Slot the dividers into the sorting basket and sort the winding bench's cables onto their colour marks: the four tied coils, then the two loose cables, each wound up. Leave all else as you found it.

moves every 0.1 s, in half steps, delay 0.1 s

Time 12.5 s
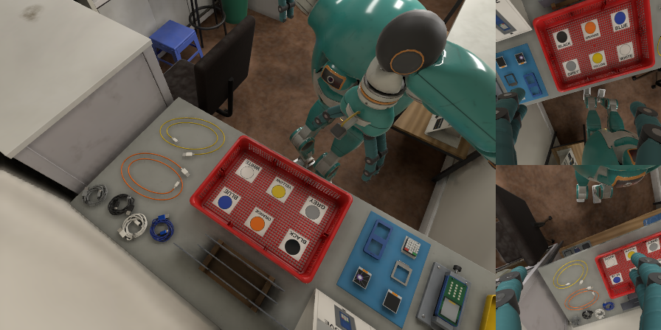C563 R512593411499600499558500418126t500425646i512574647m488574647e490572472 L547611316499600499442500582126t500575645i512426647m488426647e610590299

R501460498e512458505 L502458501e505458512
R500460500e516458506 L500460500e507456516
R499460502e519458508 L500462500e506458518
R497470500501500498500e520462507 L498470499501500498500e506462521
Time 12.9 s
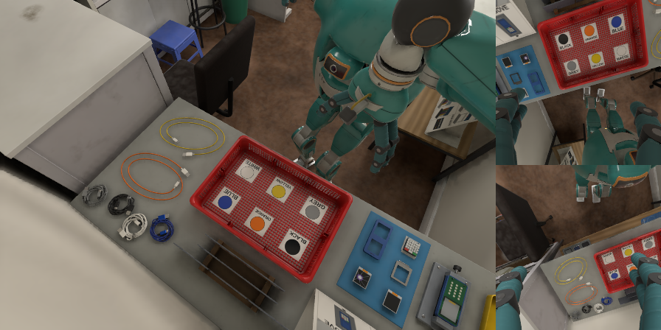C563 R512583411498600498558500418126t500425646i512574647m488574647e493563473 L547602316498600499442500582126t500575645i512426647m488426647e611580301

R495476496e527462512 L497478497e508464525
R494488495501500498500e520476507 L495492496501500498500e504478520
R492500494501500498500e508492499 L495502496501500498500
R492508494503500497500 L494510495
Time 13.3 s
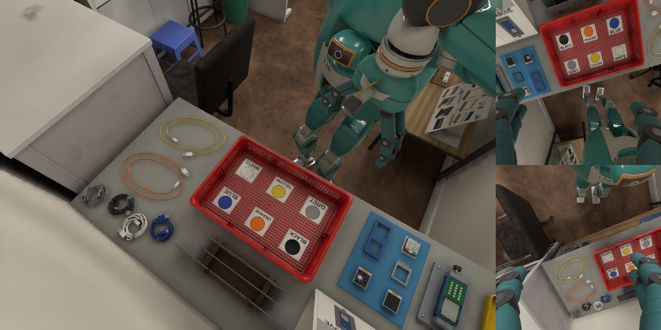C563 R512578411499600499558500418126t500425646i512574647m488574647e498556475 L546597316499600500442500582126t500575645i512426647m488426647e612573306

L497500497500500500500
L502492501
hold
hold
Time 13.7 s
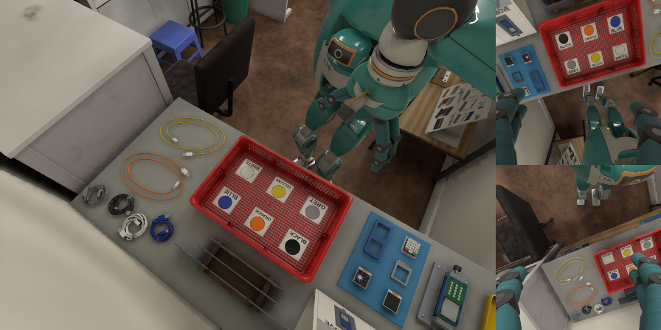C563 R511579410500600500558500418126t500425646i512574647m488574647e498556474 L545598315500600500442500582126t500575645i512426647m488426647e612574306

E500515
hold
hold
hold
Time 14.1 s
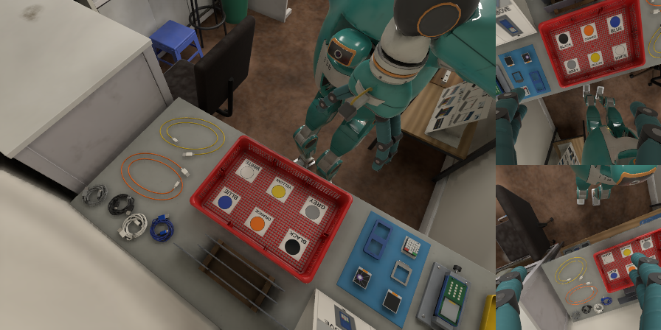C563 R511579410500600500558500418126t500425646i512574647m488574647e498556474 L545598316500600500442500582126t500575645i512426647m488426647e612574306

hold
hold
E500508
E500531
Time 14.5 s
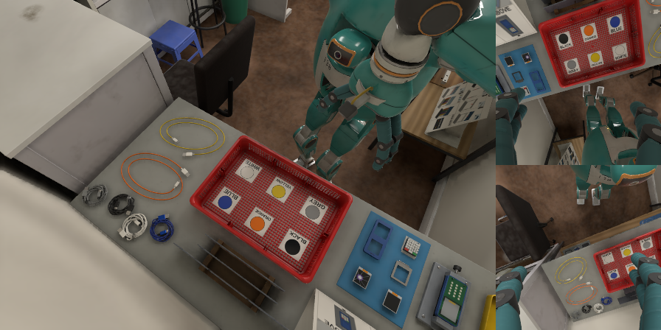C563 R511579410500600500558500418126t500425646i512574647m488574647e498556474 L546598316500600500442500582126t500575645i512426647m488426647e612574306

E500564
E500596
E500617
E500620
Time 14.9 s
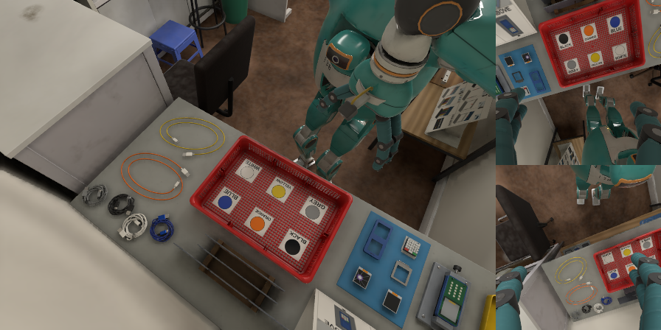C563 R511579410500600500558500418126t500425646i512574647m488574647e498556474 L546598316500600500442500582126t500575645i512426647m488426647e612574306

E500604
E500572
hold
hold
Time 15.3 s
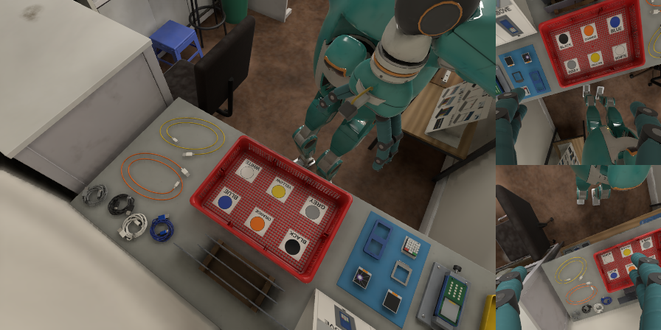C563 R511579410500600500558500418126t500425646i512574647m488574647e498556474 L546598316500600500442500582126t500575645i512426647m488426647e612574306

hold
hold
hold
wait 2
B503499502
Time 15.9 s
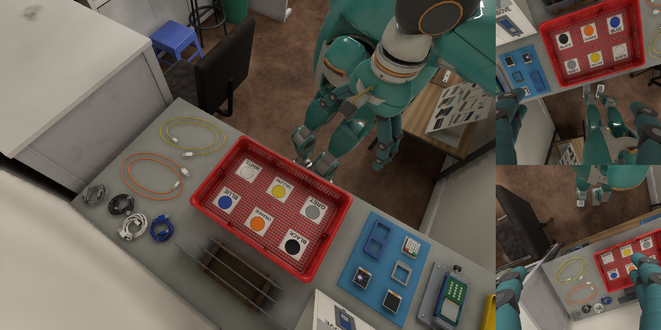C563 R511579410500600500558500418126t500425646i512574647m488574647e498556474 L546598316500600500442500582126t500575645i512426647m488426647e612573306

B511496508
B523493516
B535490523
B545487530
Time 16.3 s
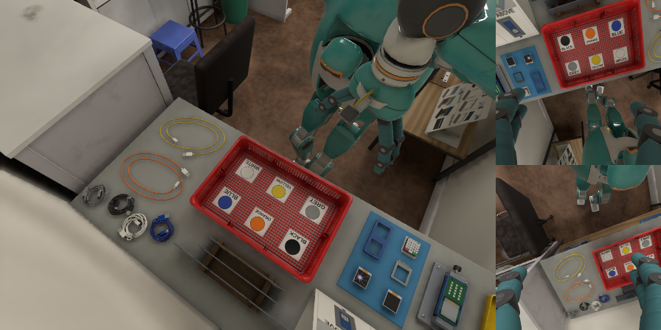C563 R506578406500600500561500420126t500425646i512574647m488574647e493556471 L544597312499600500439500580126t500575645i512426647m488426647e610573305

B553485536
B558484539
B562483542
R499500499 B563483543
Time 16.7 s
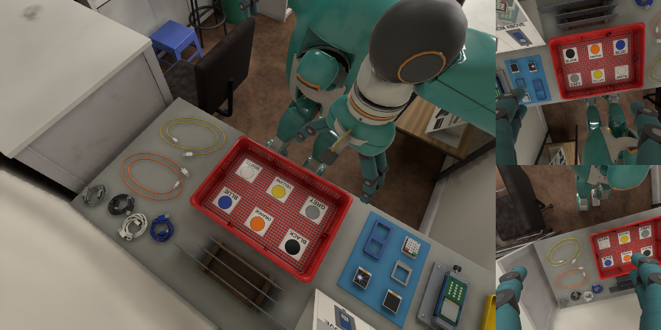C563 R486579386500600500569500427126t500425646i512574647m488574647e468556451 L534598298499600500431500573126t500575645i512426647m488426647e601574298

B563483543
B559484540
B554485537
B547487531
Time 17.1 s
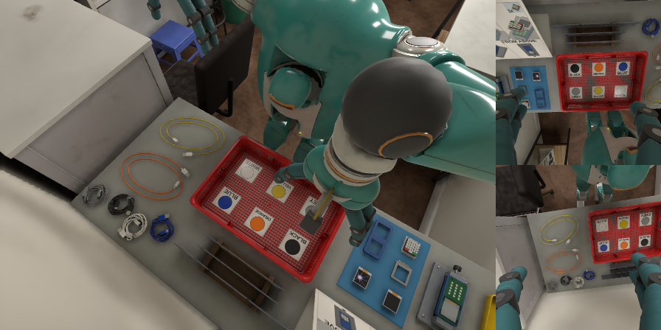C563 R466579362500600500577500437126t500425646i512574647m488574647e440556424 L524598280500600500423500563126t500575645i512426647m488426647e592574289

B538489525
B526492518
B515495511
hold
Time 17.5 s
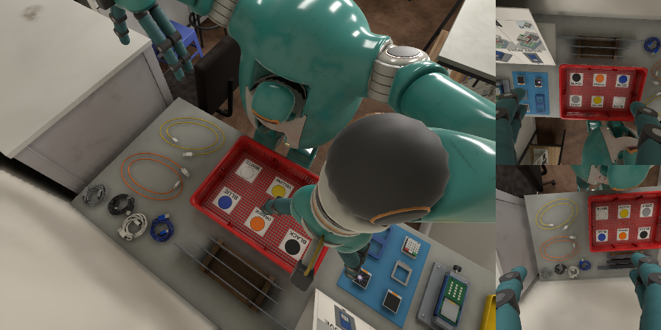C563 R456579347500600501581500442126t500425646i512574647m488574647e425556405 L520598269500600500418500558126t500575645i512426647m488426647e587573283

hold
hold
hold
hold
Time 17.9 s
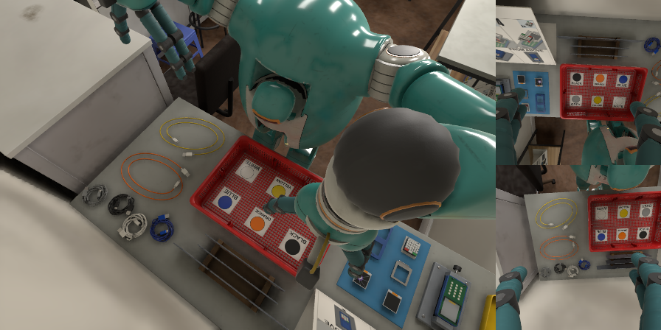C563 R457579347500600500582500442126t500425646i512574647m488574647e424556404 L521598270499600500418500558126t500575645i512426647m488426647e587573282

hold
hold
hold
hold
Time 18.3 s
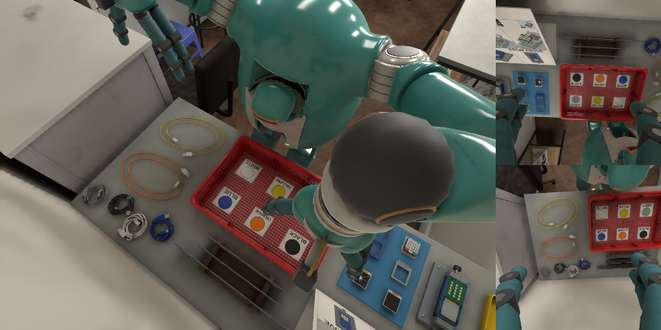C563 R457579347500600500582500442126t500425646i512574647m488574647e423556403 L521598269500600500418500558126t500575645i512426647m488426647e586573282

hold
E498500
E488500
E479500
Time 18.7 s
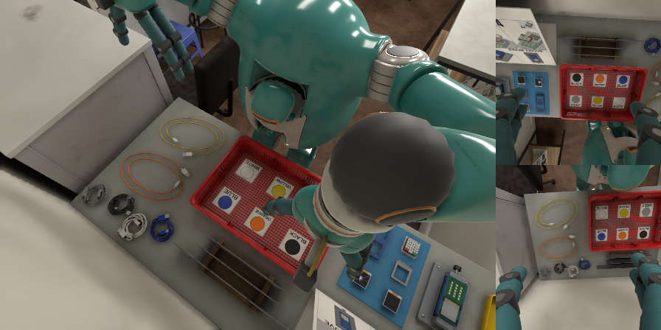C563 R457579347500600500582500442126t500425646i512574647m488574647e423556403 L521598269500600500418500558126t500575645i512426647m488426647e586573282

E479500
hold
hold
hold
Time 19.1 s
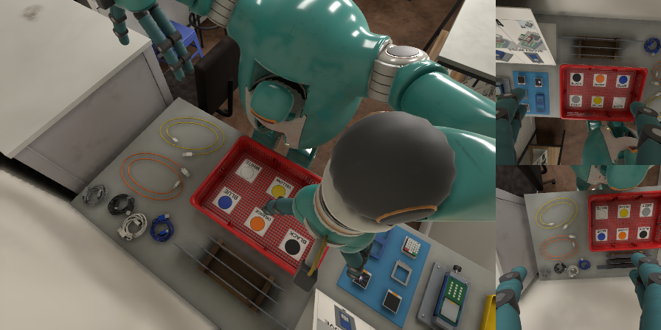C563 R457579347500600500582500442126t500425646i512574647m488574647e423556403 L521598269500600500418500558126t500575645i512426647m488426647e586573282

hold
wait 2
L489520495500486500500t500498500i500502500m500502500e500494503
L476546490499470498500t500490500i500510500m500510500e496488505
L464568486500456497500t500488500i500512500m500512500e484494502
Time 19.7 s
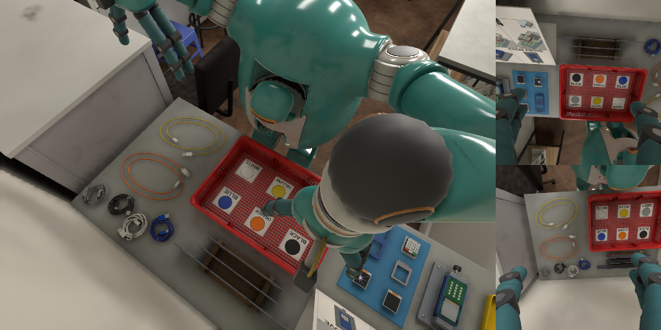C563 R457579347500600500582500442126t500425646i512574647m488574647e423556404 L520600269500600500416500554126t500575646i512426647m488426647e586573282

L457584484502448496500t500489500i500511500m500511500e473512492
L454590483502444496500t500492500i500511500m500511500
L453594482500442497500t500493500i500511500m500511500
L452590480498442497500t500494500i500511500m500511500
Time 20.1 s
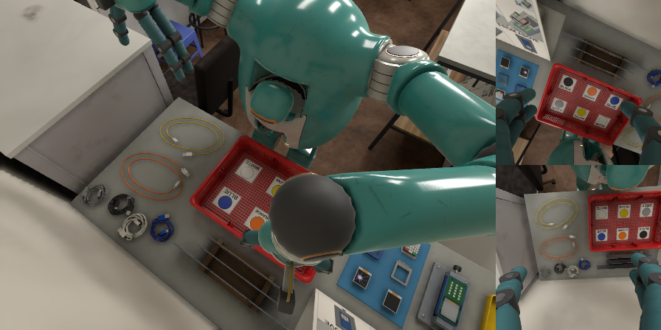C563 R457579347500600500582500442126t500425646i512574647m488574647e423556403 L512617266503600502402503521104t500562646i512440647m488440647e581575281

L453594482499444496500t500494500i500511500m500511500
L450598481500444497500t500494500i500511500m500511500
L449598480500444497500t500493500i500511500m500511500
L449594480500444497500t500492500i500511500m500511500
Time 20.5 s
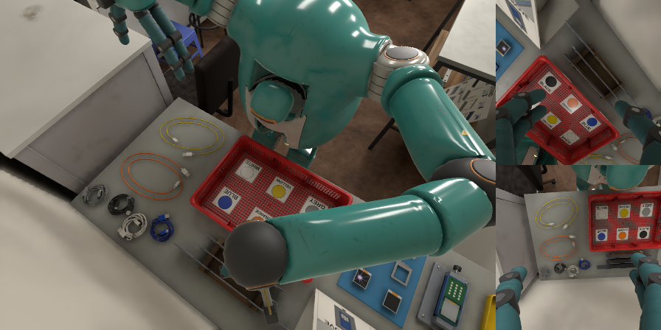C563 R457579347500600500582500442126t500425646i512574647m488574647e423556403 L501637262505600503403506478084t500554646i512453647m488453647e570583279

L450590481500444497500t500491500i500512500m500512500
L450590481499442496500t500491500i500512500m500512500
L453594482499444496500t500491500i500512500m500512500
L459594483499452498500t500491500i500513500m500513500
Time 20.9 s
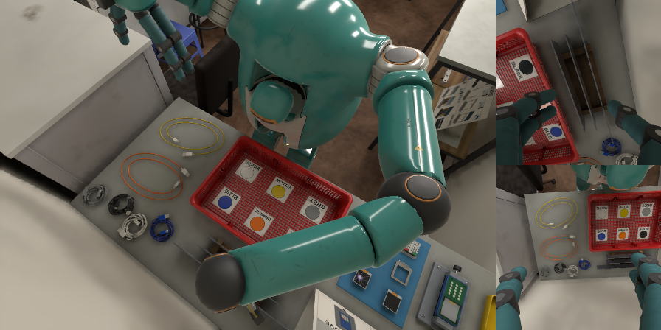C563 R457579347500600500582500442126t500425646i512574647m488574647e423556403 L490657258506600507421509440061t500545646i512466647m488466647e556594280

L466590487499460498500t500489500i500513500m500513500
L480574492499474498500t500488500i500506500m500506500
L492556496500488500500t500487500i500506500m500506500
L498530497t500487500
